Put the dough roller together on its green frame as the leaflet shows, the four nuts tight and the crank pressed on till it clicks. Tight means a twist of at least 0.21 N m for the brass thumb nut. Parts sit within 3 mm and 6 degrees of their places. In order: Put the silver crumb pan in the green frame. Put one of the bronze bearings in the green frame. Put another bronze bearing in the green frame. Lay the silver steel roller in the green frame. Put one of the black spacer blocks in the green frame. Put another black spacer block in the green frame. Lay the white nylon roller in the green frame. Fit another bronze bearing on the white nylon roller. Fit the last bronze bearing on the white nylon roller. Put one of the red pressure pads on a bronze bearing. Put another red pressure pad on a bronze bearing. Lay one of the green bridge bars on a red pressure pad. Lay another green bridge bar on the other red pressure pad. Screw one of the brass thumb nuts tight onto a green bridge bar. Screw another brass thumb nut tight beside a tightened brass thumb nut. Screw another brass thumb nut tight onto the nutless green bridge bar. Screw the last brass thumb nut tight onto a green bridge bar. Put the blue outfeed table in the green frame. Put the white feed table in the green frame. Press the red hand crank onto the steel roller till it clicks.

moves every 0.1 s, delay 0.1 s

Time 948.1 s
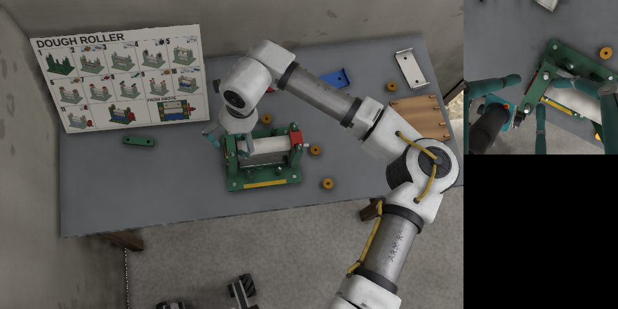C571 R503754344493600497599507509050t500460699i523514700m477514700e586685304

R499467501501499500500
R493447504501497500500
R483442506501492499500
R463461509501484499500
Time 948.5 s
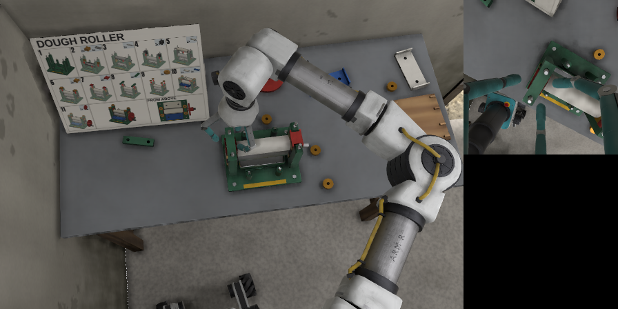C571 R501740345493600497599507513050t500460700i523514700m477514700e584680306

R444490511501475499500
R433517513501466499500e440503525
R430532514502461499500
R431540516503458499500
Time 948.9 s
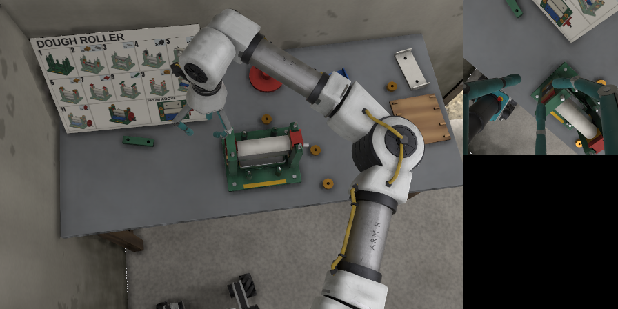C571 R481741350496600496588506546050t500460700i523514700m477514700e564679314

R431544516504457499500
R431546516504456500500
R431546515503456500500
R433546514503458500500
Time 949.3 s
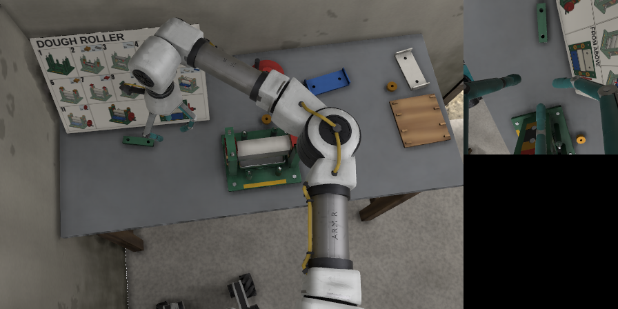C571 R458757356498600497554503584050t500460700i523514700m477514700e538685318

R436546512503462500500
R445545510503469500500
R456543508503476500500
R472536505503485500500
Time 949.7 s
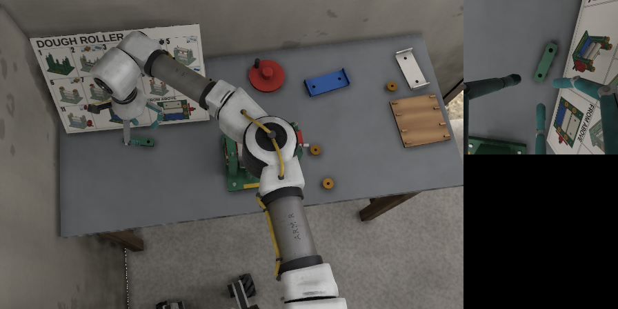C571 R438773360500600498517502599050t500460700i523514700m477514700e514692315

R486529502
R495517501
R500508500501500501500
hold
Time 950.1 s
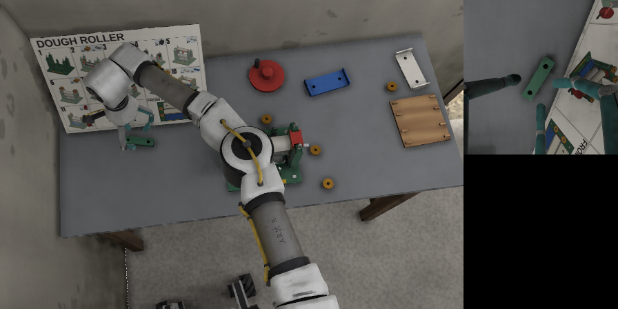C571 R434781361500600500510500599050t500460700i523514700m477514700e509696314

R500499499
hold
hold
R499508497
R498517497
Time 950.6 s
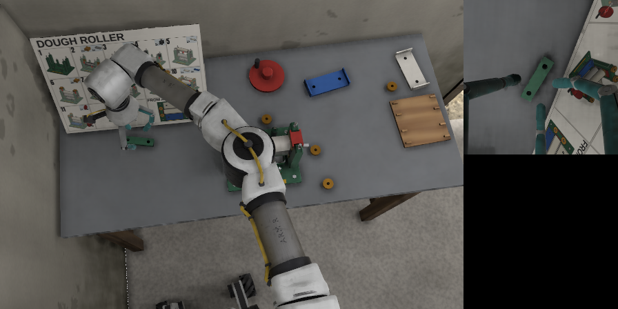C571 R434781361499600500511500599050t500460700i523514700m477514700e510696314

R499523497
R499521498
R499517498
R499512498
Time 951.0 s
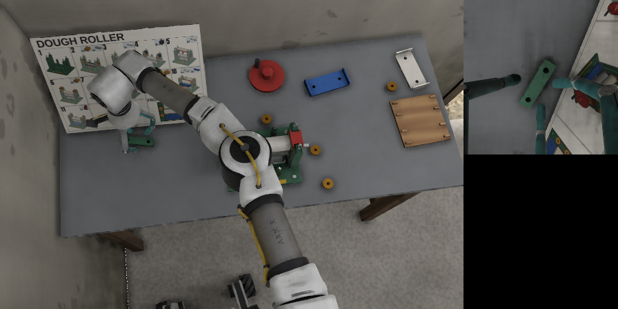C571 R434788361500600500511500599050t500460700i523514700m477514700e508700312

R499507498
hold
hold
R500499499
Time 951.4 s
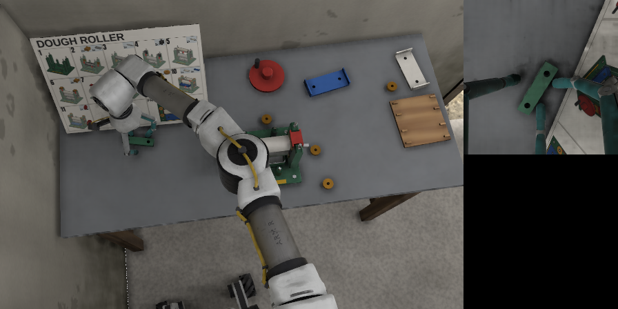C571 R434791361500600500511500599050t500460700i523514700m477514700e508701312

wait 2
R500500498
R500501498
R500501498
hold
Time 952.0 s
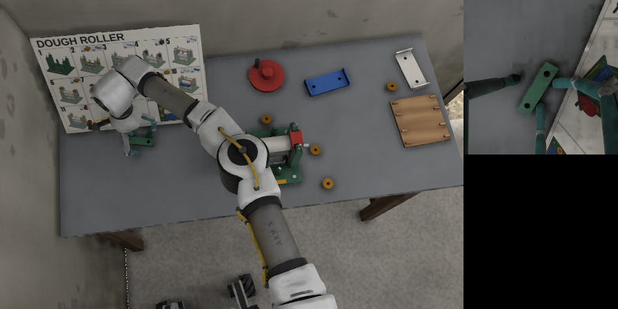C571 R434792361499600500511500599050t500460700i523514700m477514700e508701312

hold
Rm500499499
hold
R500500498
Ri500499500
Rm500501501
hold
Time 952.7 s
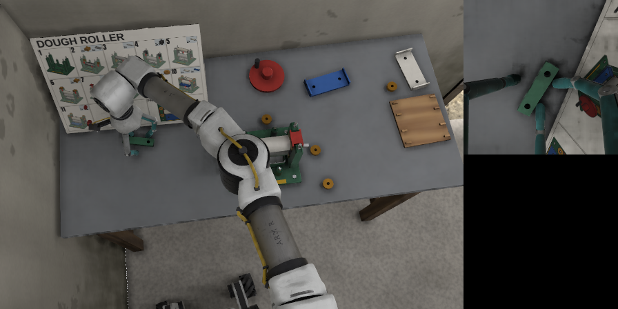C571 R434792361499600500511500599050t500460700i523513700m477513699e508701312

Ri500498500
hold
Rm499500500
Rt500513501i489493499m509495500
Ri487493500m511493501
Rt500513501i487494500
Rt500514500m503498500
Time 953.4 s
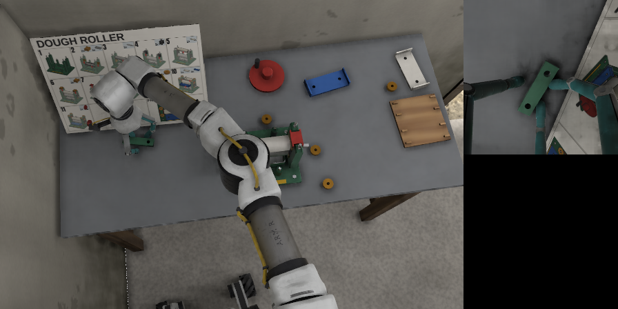C571 R434792361499600500511500599029t500470700i513507699m485508700e508701312

Rt500514499i502501500m498501499
Rt500516498i509505499m494503498
Rt500518496i511503498m492503497
Rt500520495i512501498m490501498
